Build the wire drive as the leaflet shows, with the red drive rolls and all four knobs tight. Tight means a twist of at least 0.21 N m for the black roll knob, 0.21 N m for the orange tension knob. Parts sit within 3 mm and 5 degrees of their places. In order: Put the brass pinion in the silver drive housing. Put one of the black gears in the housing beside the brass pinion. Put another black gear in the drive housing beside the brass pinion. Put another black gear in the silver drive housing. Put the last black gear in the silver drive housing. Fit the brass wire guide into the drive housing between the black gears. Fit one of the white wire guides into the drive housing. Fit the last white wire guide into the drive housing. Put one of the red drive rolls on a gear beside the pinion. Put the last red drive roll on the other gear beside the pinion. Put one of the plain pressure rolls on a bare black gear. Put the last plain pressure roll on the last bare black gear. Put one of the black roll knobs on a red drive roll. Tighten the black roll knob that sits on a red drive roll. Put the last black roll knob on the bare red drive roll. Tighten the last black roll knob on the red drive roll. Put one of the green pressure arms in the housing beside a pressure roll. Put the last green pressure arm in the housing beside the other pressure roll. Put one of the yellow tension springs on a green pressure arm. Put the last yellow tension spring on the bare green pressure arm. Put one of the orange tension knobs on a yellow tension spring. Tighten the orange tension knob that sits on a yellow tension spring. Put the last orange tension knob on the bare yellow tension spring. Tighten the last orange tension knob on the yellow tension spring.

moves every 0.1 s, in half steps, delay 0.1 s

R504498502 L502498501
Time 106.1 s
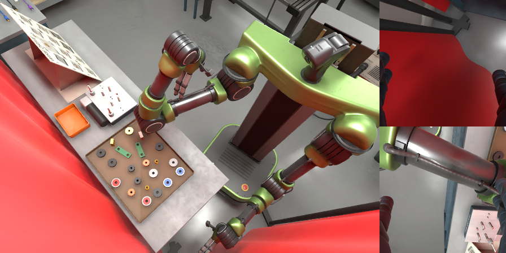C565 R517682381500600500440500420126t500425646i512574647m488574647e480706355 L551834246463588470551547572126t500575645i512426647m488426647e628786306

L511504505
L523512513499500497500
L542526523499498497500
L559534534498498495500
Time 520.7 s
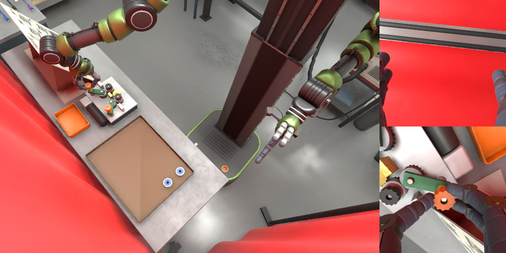C565 R408723401493600499402493483015t500483645i512514646m488518646e473635416 L573661306434493426495600495126t500575645i512426647m488426647e675631405

Rt500525487m500477490
hold
hold
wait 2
R504494501500502500500
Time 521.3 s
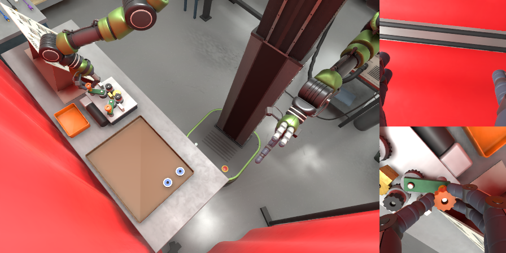C565 R408723401493600499401493489015t500483644i512514646m488518646e473635416 L573661306434493426495600495126t500575645i512426647m488426647e675631405

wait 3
R504494499500520500500
R503494499500540500500
R503494499500556500500
R503494499500562500500
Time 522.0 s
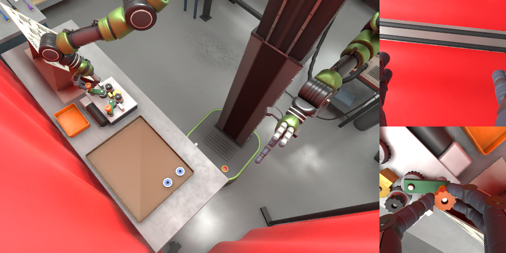C565 R408723400493600500400493502015t500483644i512513646m488518646e473636418 L573661306434493426495600495126t500575645i512426647m488426647e675631405

R504494499500564500500
R504494499500566500500t500524488m500476489
R504494501500564500500
R504494501500558500500
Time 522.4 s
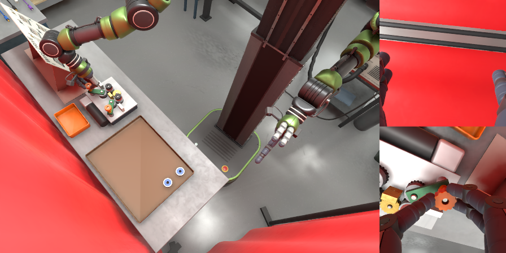C565 R408723400494600503406493533015t500484644i512513646m488519647e475638419 L573661306434493426495600495126t500575645i512426647m488426647e675631405

R504494501500540500500
hold
Rt500523489i500483492m500473488
hold
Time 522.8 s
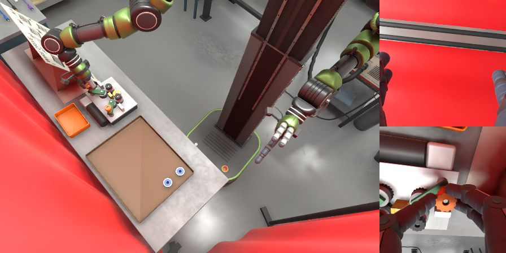C565 R407723399495600504418493556014t500484644i512511645m488520647e477640421 L573661306434493426495600495126t500575645i512426647m488426647e675631405

hold
Rt500512496i500492497m500486495
Rt500501500i500501500m500499500
Rt500499500i500502500m500501500
Rt500498500i500502500m500502500
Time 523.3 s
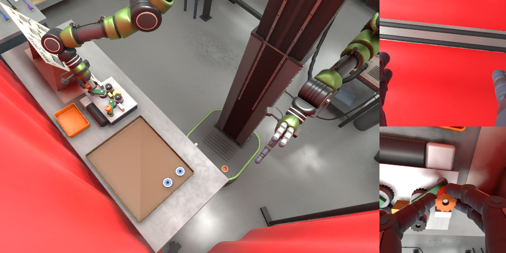C565 R407723400495600504418493557017t500483645i512513646m488521647e478640421 L573661306434493426495600495126t500575645i512426647m488426647e675630405

Rt500497499i500503499m500503499
Rt500495500i500508500m500504500
Rt500494501i500510500m500503500
Rt500496501i500510500m500499500
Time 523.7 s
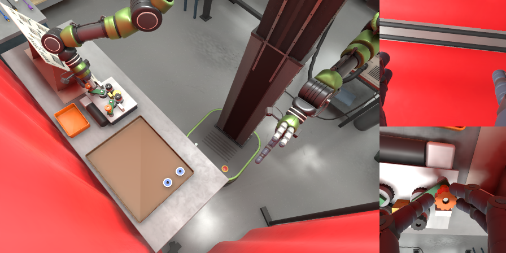C565 R408723400495600504418493557028t500478644i512520646m488525647e478641421 L573661306434493426495600495126t500575645i512426647m488426647e675631405

Ri500507500m500498500
R503498499499500502500i500502500
Ri500499501
hold
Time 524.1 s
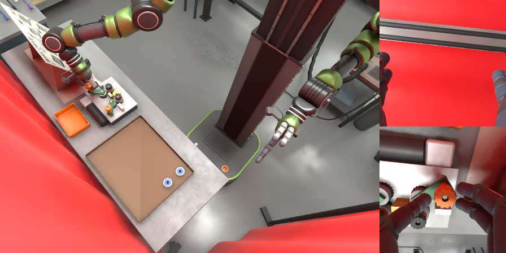C565 R408723400494600504418493557031t500476645i512526646m488523647e478641421 L573661306434493426495600495126t500575645i512426647m488426647e675631405

Rt500499500i500498500
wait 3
R502498501
hold
hold
R502498501t500503500i500496500m500495499
